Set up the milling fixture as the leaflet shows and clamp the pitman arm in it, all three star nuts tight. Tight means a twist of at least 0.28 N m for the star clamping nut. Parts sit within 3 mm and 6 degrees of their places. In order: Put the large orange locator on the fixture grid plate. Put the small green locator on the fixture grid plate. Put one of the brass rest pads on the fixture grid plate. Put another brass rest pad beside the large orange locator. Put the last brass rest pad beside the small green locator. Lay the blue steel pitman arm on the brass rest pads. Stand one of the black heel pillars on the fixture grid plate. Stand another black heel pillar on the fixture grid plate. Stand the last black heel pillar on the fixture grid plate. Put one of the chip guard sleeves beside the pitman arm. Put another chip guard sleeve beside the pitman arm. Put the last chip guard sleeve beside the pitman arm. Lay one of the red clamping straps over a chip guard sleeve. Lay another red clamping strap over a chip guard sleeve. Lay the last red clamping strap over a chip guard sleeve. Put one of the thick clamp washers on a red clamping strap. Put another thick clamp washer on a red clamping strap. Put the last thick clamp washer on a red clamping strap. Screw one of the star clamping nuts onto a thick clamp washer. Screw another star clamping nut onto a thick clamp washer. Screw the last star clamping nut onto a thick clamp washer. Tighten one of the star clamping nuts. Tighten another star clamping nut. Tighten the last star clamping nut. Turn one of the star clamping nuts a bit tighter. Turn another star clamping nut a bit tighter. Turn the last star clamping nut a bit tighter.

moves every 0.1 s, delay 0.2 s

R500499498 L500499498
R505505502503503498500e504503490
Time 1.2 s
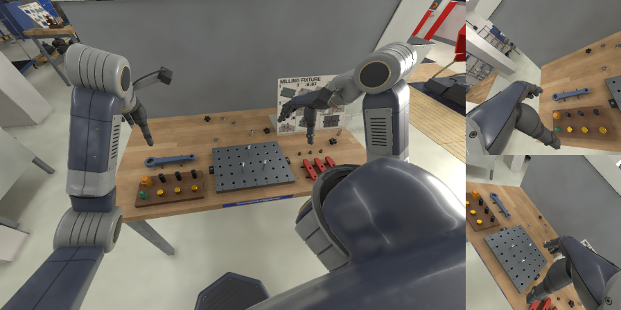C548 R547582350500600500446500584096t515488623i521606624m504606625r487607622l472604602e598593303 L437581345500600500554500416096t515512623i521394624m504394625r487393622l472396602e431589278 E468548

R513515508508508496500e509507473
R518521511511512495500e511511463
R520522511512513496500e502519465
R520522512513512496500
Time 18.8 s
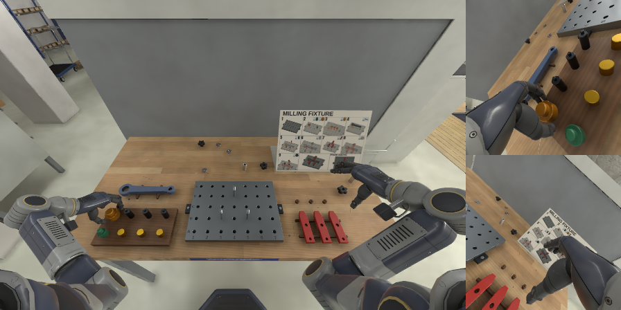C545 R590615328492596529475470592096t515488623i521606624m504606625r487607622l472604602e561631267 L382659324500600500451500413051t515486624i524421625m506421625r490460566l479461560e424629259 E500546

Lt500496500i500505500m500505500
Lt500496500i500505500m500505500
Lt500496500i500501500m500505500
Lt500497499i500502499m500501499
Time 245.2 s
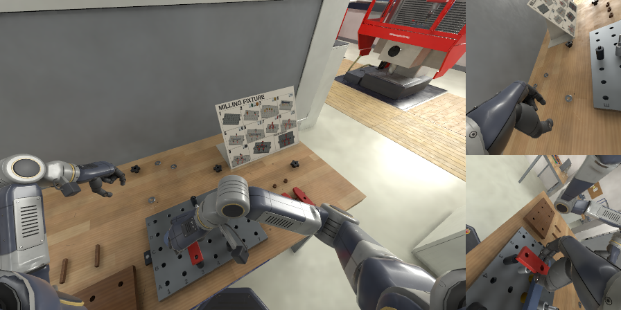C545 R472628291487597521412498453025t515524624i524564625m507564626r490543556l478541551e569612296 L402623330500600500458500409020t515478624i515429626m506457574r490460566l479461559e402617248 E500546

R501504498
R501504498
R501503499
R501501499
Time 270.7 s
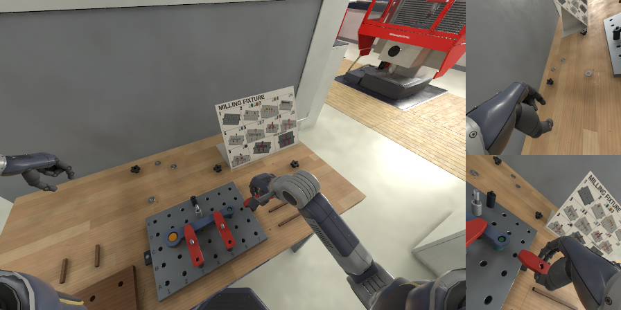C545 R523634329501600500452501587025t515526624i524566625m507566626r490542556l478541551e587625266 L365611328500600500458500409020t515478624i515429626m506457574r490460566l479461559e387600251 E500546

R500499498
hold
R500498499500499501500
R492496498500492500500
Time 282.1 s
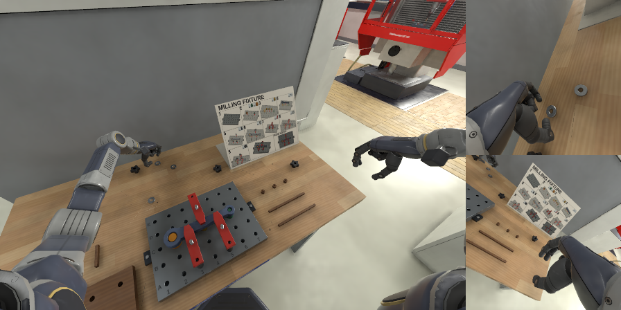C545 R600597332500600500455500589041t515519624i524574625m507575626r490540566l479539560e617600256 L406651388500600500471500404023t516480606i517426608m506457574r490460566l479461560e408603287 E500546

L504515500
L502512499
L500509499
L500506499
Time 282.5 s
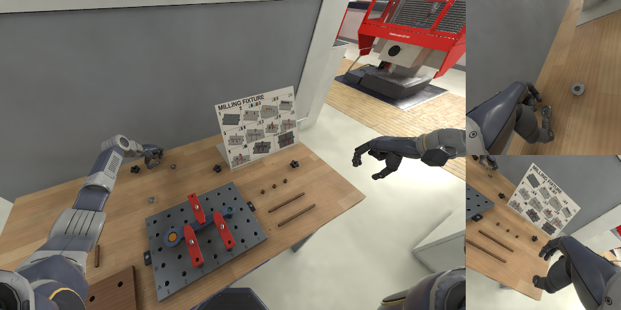C545 R600597332500600500455500589041t515519624i524574625m507575626r490540566l479539560e617600256 L408657388500600500471500404023t516480606i517426608m506457574r490460566l479461560e410604287 E500546

L500503499
hold
Li499499501
hold
Lt501496500i500503501
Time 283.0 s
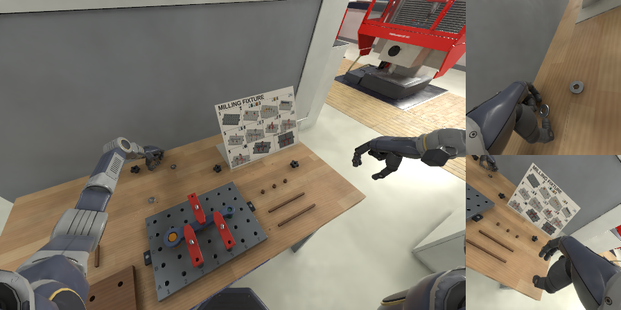C545 R600597332500600500455500589041t515519624i524574625m507575626r490540566l479539560e617600256 L408659388500600500471501404023t516480606i517427607m506457574r490460566l479461560e410604288 E500546

Lt501495500i501504501
hold
Lt500497500i500505500
Li500505500
hold
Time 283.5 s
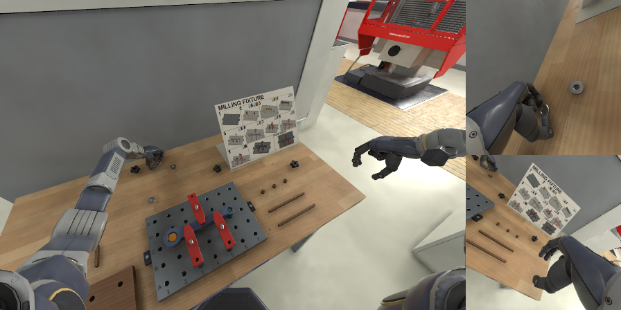C545 R600597332500600500455500589041t515519624i524574625m507575626r490540566l479539560e617600256 L408659388500600501471501404016t517475606i517431607m506457574r490460566l479461560e410604288 E500546

Lt500498501i500504501
Lt501497501i500500501
Lt500501500l500500499
Lt500498499i500503499m500500498r500500498l500500498
Lm500500497r500500497l501500497
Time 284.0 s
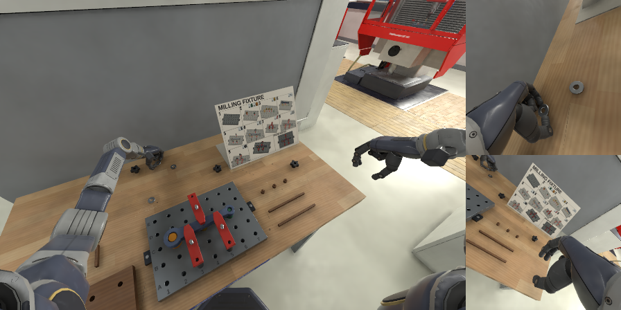C545 R600597332500600500455500589041t515519624i524574625m507575626r490540566l479539560e617600257 L408659388500600500471500404013t517474607i518434608m506457574r490460566l478461560e410604288 E500546

Lt500496499i500504499m500500497r500500497
Lm500500497r500500497l501499497
Li501504499m500500497r500500497
L500500498m500500497r500500497l500500498
L501494497m500500497r500500497l500500498
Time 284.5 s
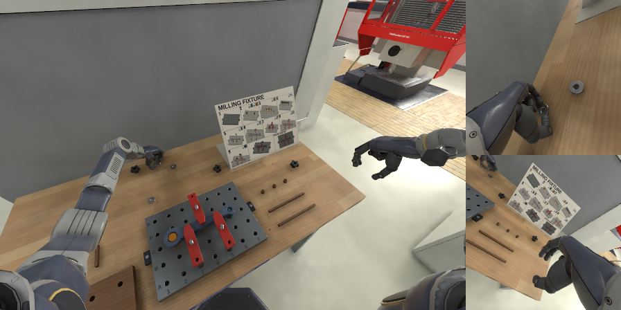C545 R600597332500600500455500589041t515519624i524574625m507575626r490540566l479539560e617600257 L408659388500600500471500404012t517473606i517435607m506456570r490460562l479460556e410604288 E500546

L503486494500501500500
L511481485500504500500m500500497r500499498l500499498
L521482475500506500500
L529484467500507500500
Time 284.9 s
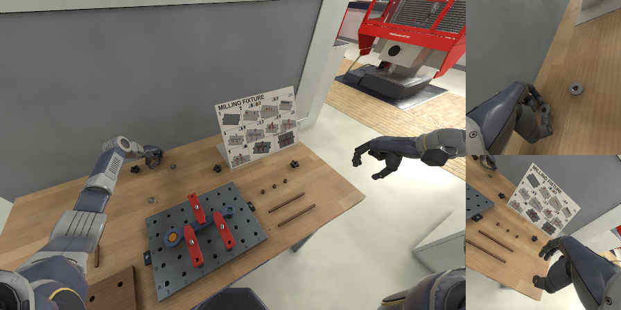C545 R600597332500600500455500589041t515519624i524574625m507575626r490540566l479539560e618600256 L409655386500600500470500405012t517473607i518435608m506456567r490460559l479460554e409606284 E500546

L532485462500508500500i500505498m500499499r499499499l500499499e497518473
L533485459499509500500
L534484458499509500500
L535484459499509499500
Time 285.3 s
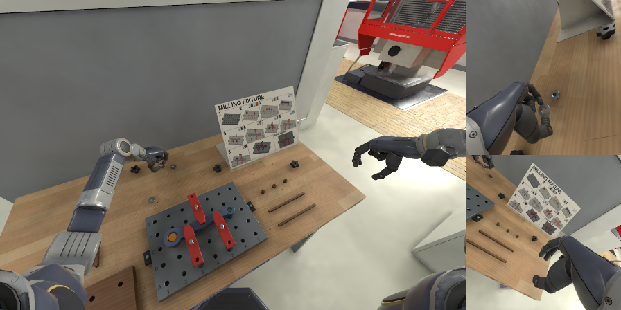C545 R600597332500600500455500589041t515519624i524574625m507575626r490540566l479539560e617600256 L422648372499600501459501409012t517473607i517435608m506456564r490459558l478459552e408615272 E500546

L535485460499509499500
L534486460499509500500
L535486459499509500500
L534486459499508499500e508509484
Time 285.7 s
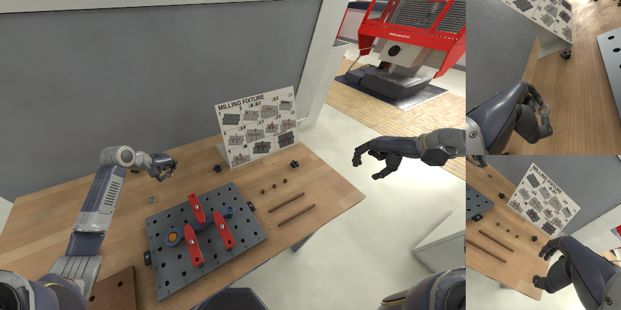C545 R600597332500600500455500589041t515519624i524574625m507575626r490540566l479539560e617600257 L437641355500600501448500415013t517473607i517435608m506455564r490459558l478458552e412621263 E500546

L533487459499508499500e508508485
L534487459499509500500e509508488
L535486459499509500500e510508491
L534486461499508500500e510507494
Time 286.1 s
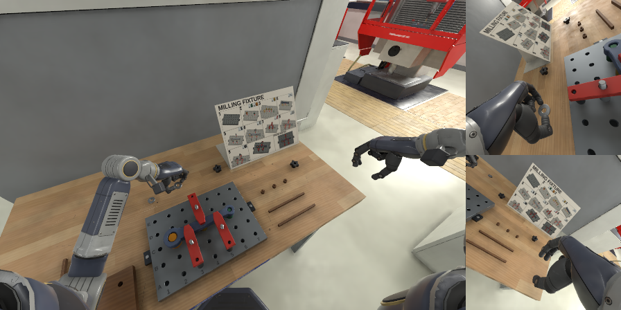C545 R600597332500600500455500589041t515519624i524574625m507575626r490540566l479539560e617600257 L452636338500600501438500422013t517473607i517435608m506455564r490459558l478458552e416626256 E500546

L531489465499508500500e509505496
R499499499 L524497473499507499500e510506493
L515504481499504499500e511507490
L506505490500502500500
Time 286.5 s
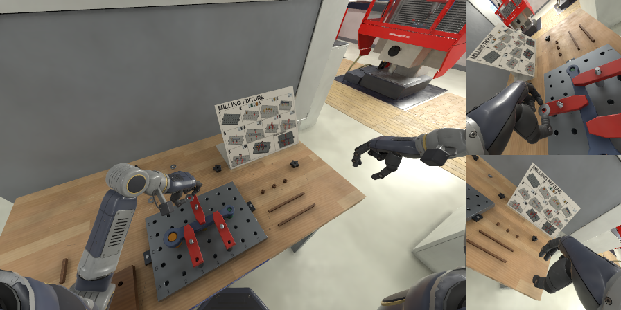C545 R600597332500600500455500589041t515519624i524574625m507575626r490540566l479539560e617600257 L467630323500600500429500430013t517473607i517435608m506455564r490459558l478458552e421629253 E500546

L501502496500501500500
hold
hold
hold
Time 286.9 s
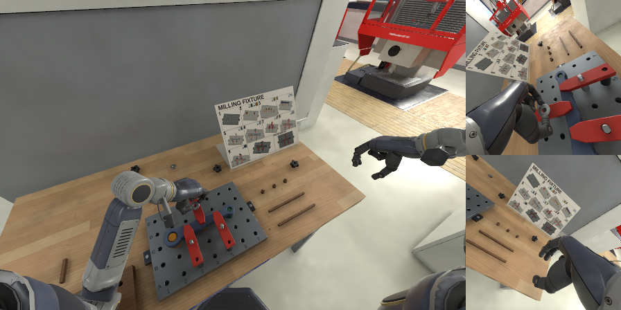C545 R600597333500600500455500589041t515519624i524574625m507575626r490540566l479539560e617599257 L469632319500600500427500432013t517473607i517435608m506455564r490459558l478458552e423630251 E500546

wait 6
L499500499
hold
hold
L499498500496500496500
L500497502492500492500
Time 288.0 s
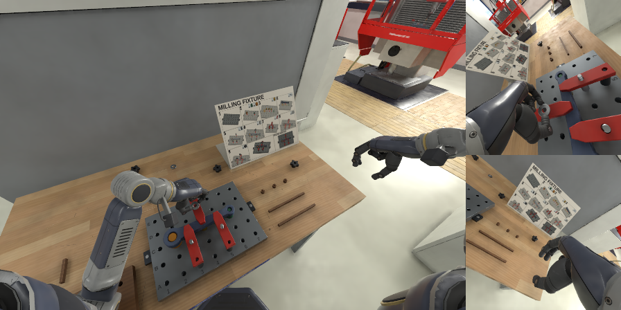C545 R600597332500600500455500589041t515519624i524574625m507575626r490540566l479539560e617600257 L469632319500600500427500432013t517473607i517435608m506455564r490459558l478458552e423630251 E500546

L500499502494500494500
L499502500
L500503499
L500503500
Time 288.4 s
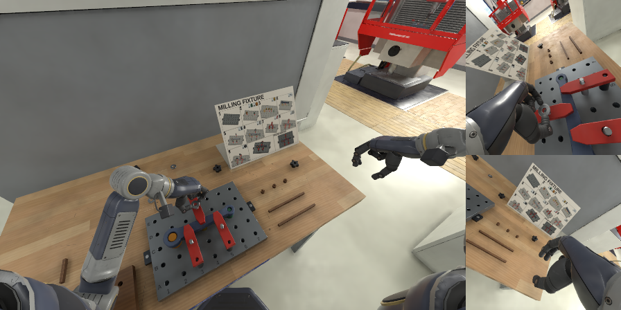C545 R600597332500600500455500589041t515519624i524574625m507575626r490540566l479539560e617599257 L470632320508599492427500432013t517473607i517435608m506455564r490459558l478458552e422629253 E500546

L500503500
L500503500
L500504500
L499505499
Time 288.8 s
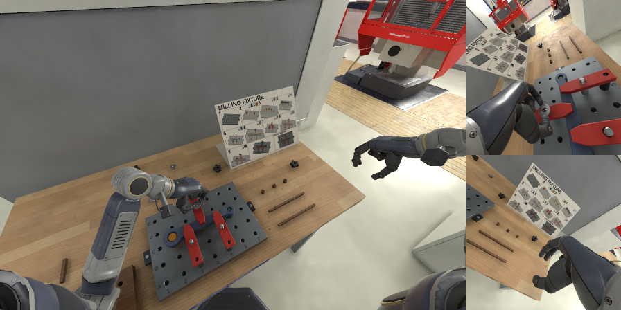C545 R600597332500600500455500589041t515519624i524574625m507575626r490540566l479539560e617600257 L470633320508599492427500432013t517473607i517435608m506455564r490459558l478458552e422630252 E500546

L500506499
L500507499
L500507499
L500506499
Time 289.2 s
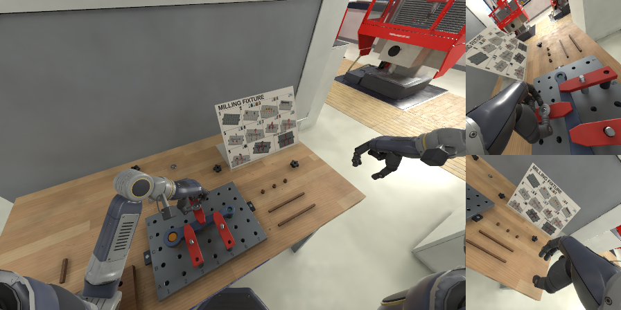C545 R600597333500600500455500589041t515519624i524574625m507575626r490540566l479539560e617600257 L470636320508599492427500432013t517473607i517435608m506455564r490459558l478458552e425631250 E500546

hold
hold
hold
hold
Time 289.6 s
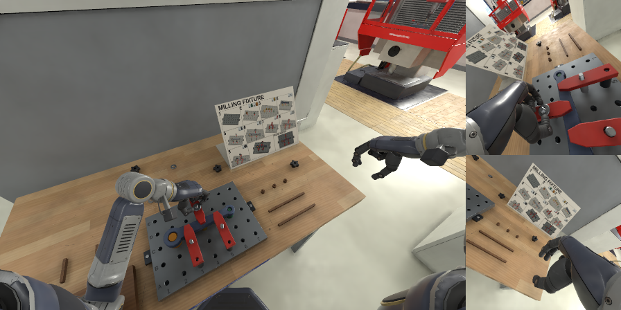C545 R600597333500600500455500589041t515519624i524574625m507575626r490540566l479539560e617600257 L470637320508599492427500432013t517473607i517435608m506455564r490459558l478458552e426631249 E500546

hold
Lt500498499i500502499
L499501499t501500500i500501500
L499500500t500502500i500499500
Lt500504501i500497500
L499499499t499505501i499495500
L499495498t499506500i499493500m500501502r500500502l500500502
L499485499t499504499i499494500m500501506r501502503l500502504
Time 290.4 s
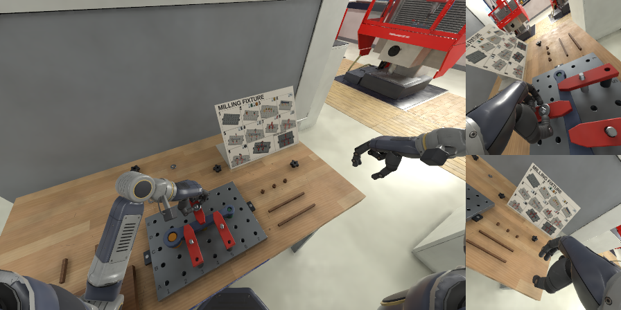C545 R600597333500600500455500589041t515519624i524574625m507575626r490540566l479539560e617599257 L470637320508599492427500432016t517476607i517433608m506455564r490459558l478458552e425631249 E500546

L498478501m500501507r500501506l500501503
L491483513m500500506l501502504
L482494526501500501500m500500504l501501504
L475503535m500500503r500500502l501501503
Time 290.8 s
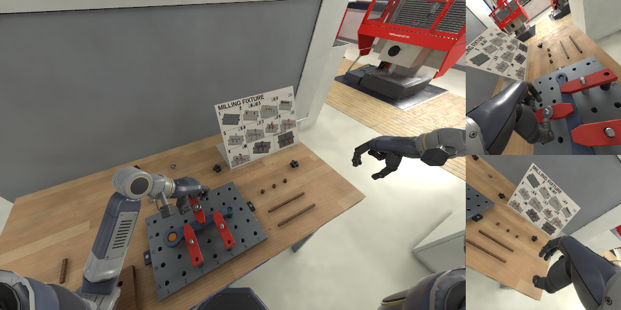C545 R600597333500600500455500589041t515519624i524574625m507575626r490540566l479539560e617600257 L469631321507599492427500432024t516480606i516426608m506457570r490460562l478460555e419627256 E500546

L472508538502500501500r500500502e484486516
L473511539502500501500l500500501e486486516
L474512540502500501500e489487517
L474512540502500501500e491486519
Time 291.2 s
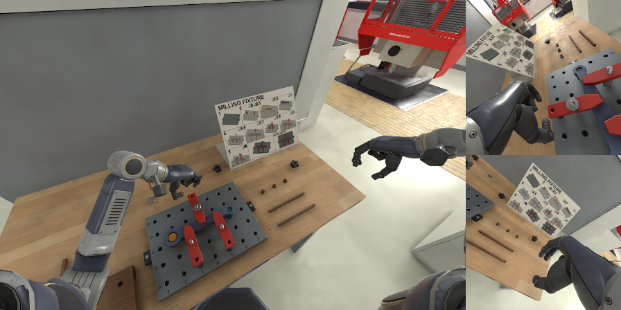C545 R600597332500600500455500589041t515519624i524574625m507575626r490540566l479539560e617600257 L459633337505600494427500432024t516480606i516426608m506457574r490460565l479461559e412621264 E500546

L473511540503499502500
L473511540
L472512539502500502500
L472513539502500502500
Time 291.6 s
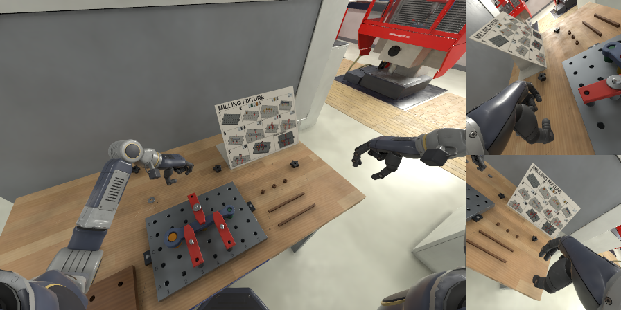C545 R600597332500600500455500589041t515519624i524574625m507575626r490540566l479539560e617600256 L447638355504600496427500432024t516480606i516426608m506457574r490460566l478461559e409615273 E500546

L472514539503500502500
L474513537
L478512534502500501500
L485515524502500501500
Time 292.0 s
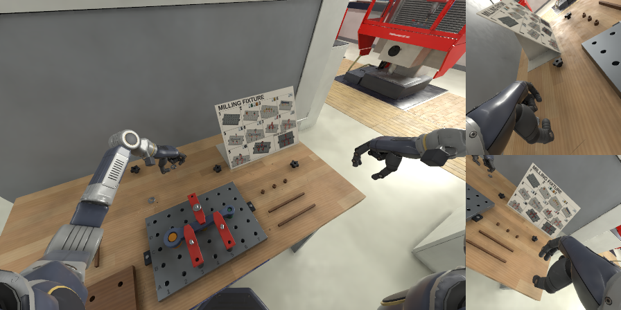C545 R600597332500600500455500589041t515519624i524574625m507575626r490540566l479539560e617600256 L435644372501600498427500432024t516480606i516426608m506457574r490460566l478461559e409607284 E500546

L491518513
L496512505
L499504500
L499500498501499501500
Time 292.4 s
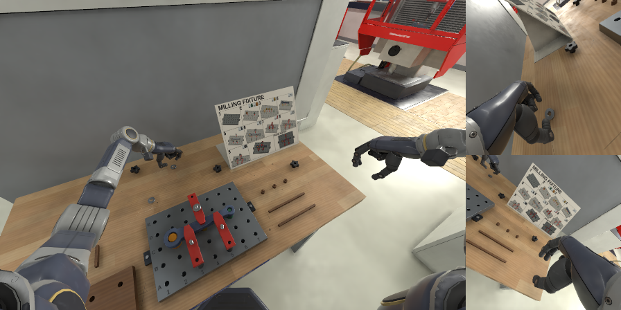C545 R600597332500600500455500589041t515519624i524574625m507575626r490540566l479539560e617600256 L429651382501600499427500432024t516480606i516426608m506457574r490460566l478461559e412603290 E500546

hold
L500500499500500500500
hold
L500499499
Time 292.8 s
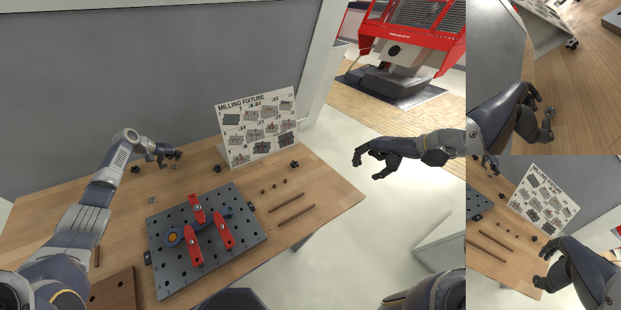C545 R600597332500600500455500589041t515519624i524574625m507575626r490540566l479539560e617600256 L428651382500600500427500431024t516480606i516426608m506457574r490460566l478461559e412603290 E500546

hold
hold
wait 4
L500507500
L500514501
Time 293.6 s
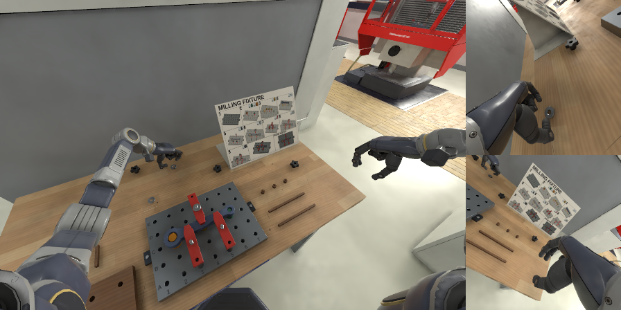C545 R600597332500600500455500589041t515519624i524574625m507575626r490540566l479539560e617600256 L428651382500600500427500431024t516480606i516426608m506457574r490460566l478461559e412603290 E500546

L500515501
L500511500
L500508498
L500505498
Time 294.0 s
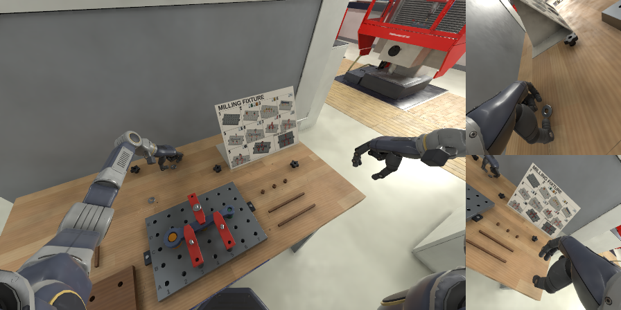C545 R600597332500600500455500589041t515519624i524574625m507575626r490540566l479539560e617600256 L428656383500600500427500432024t516480606i516426608m506457574r490460566l478461559e413604291 E500546

hold
L499500499
hold
hold
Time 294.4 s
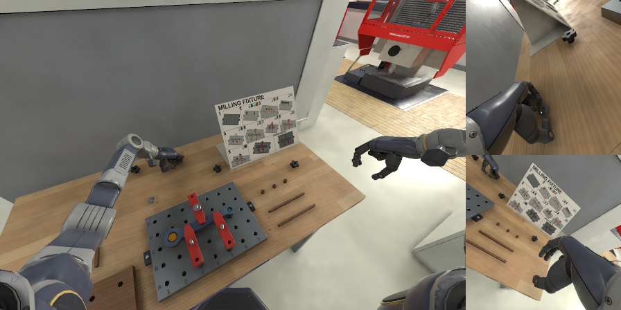C545 R600597332500600500455500589041t515519624i524574625m507575626r490540566l479539560e617600256 L428659383500600500427500432024t516480606i516426607m506457574r490460566l478461559e414604291 E500546

Lt501496500i501505500
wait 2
Lt500497500i500505500
hold
Lt500498500i500504501
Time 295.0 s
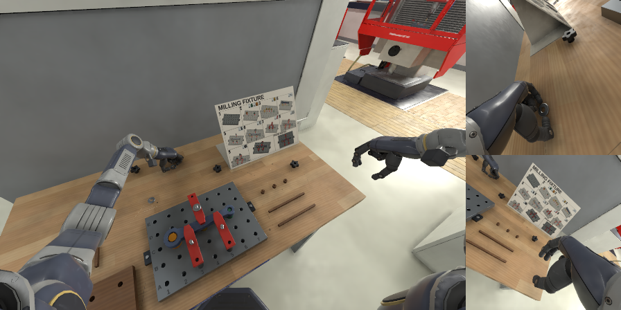C545 R600597332500600500455500589041t515519624i524574625m507575626r490540566l479539560e617600256 L428659383500600500427500431018t517477606i517431607m506457574r490460566l478461559e414604291 E500546

Lt500497500i500504501
Lt501497500i501505500
Lt500500499i500501499
Lt500498499i500503498m500500498r500500499l501500499
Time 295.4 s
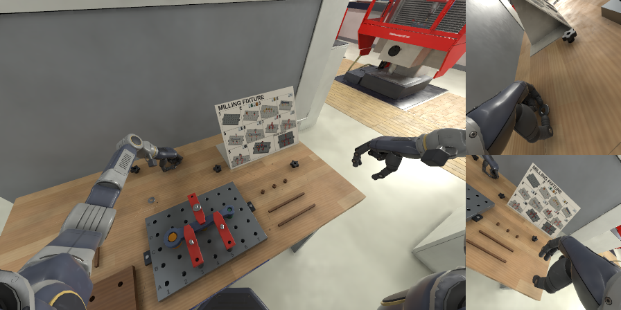C545 R600597332500600500455500589041t515519624i524574625m507575626r490540566l479539560e617600256 L428658383500600500427500431013t517474607i517435608m506457574r490460566l478461559e414604291 E500546

Lt500497499m500500497r500500497l501500497
Li501504498m500500497
Lt500497499m500500497r500500497l501500497
L501496499m500500497r500500497l501500498
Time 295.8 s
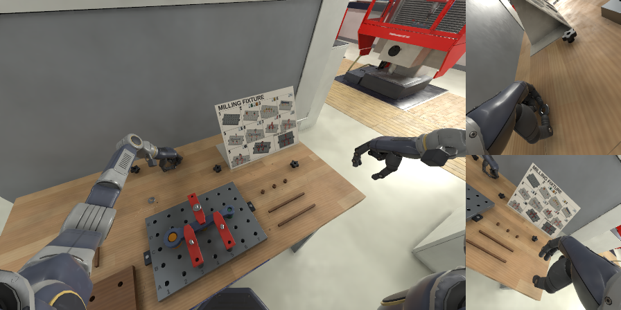C545 R600597332500600500455500589041t515519624i524574625m507575626r490540566l479539560e617600256 L428658383500600500427500431012t517473606i517435608m506457572r490460564l479461558e414604291 E500546

L502488499500501500500m500500497l500500498e495495501
L507481494501502500500m500500497r500500497l500500498
L517479483501504500500
L529481473500506500500m500500497r500499498l500499498
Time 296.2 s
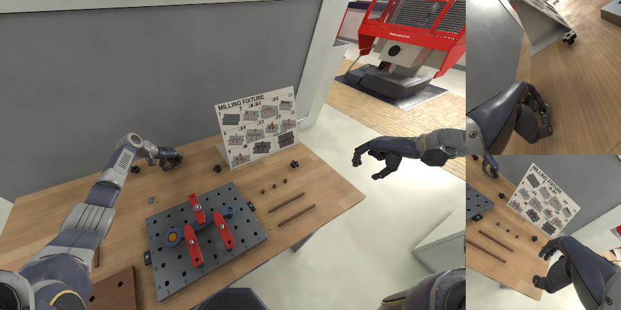C545 R600597332500600500455500589041t515519624i524574625m507575626r490540566l479539560e617600256 L429655382500600500426500432012t517473607i518435608m506457568r490460561l479461555e412603289 E500546

L537481468500507500500
L539482465499507500500
L538482463499508500500m500499499r500499499l500499499
L537483462499508499500
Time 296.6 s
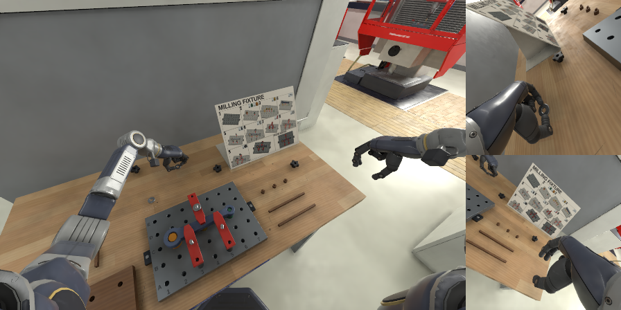C545 R600597332500600500455500589041t515519624i524574625m507575626r490540566l479539560e617600256 L443647371499600501421500439012t517473607i518435608m506457565r490459558l478460553e411611282 E500546

L536484460500508499500e501510487
L535485458500508500500
L535486458499507500500
L533487457499507499500
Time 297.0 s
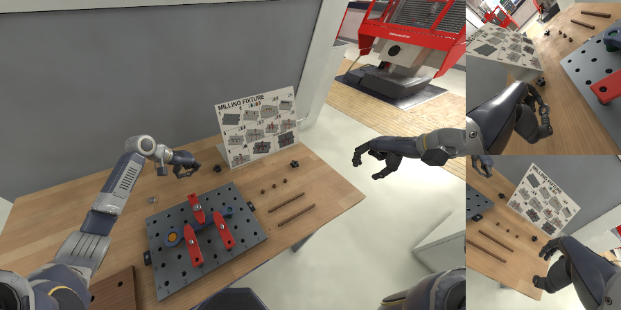C545 R600597332500600500455500589041t515519624i524574625m507575626r490540566l479539560e617599256 L459639355500600501414500449013t517473607i518435608m506456564r490458558l478459552e412616275 E500546

L531487456499508499500
L527488455499508500500
L524488454499508500500e504507490
L523487453500508500500e504506491
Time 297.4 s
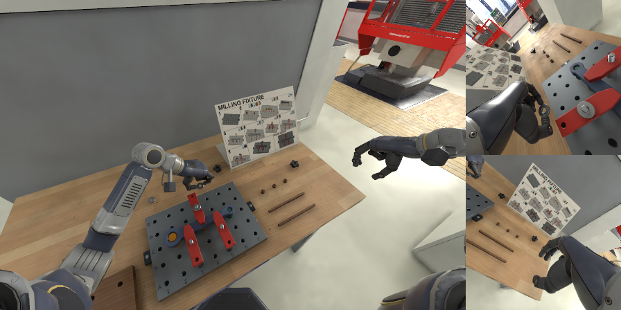C545 R600597332500600500455500589041t515519624i524574625m507575626r490540566l479539560e617599257 L474634336500600501409500459013t517473607i518435608m506456564r490458558l478459552e415621270 E500546

L523487453500508500500e506506493
L523488454499507500500e507506496
L523490456499507500500e508505497
L518499464499506500500e509507492
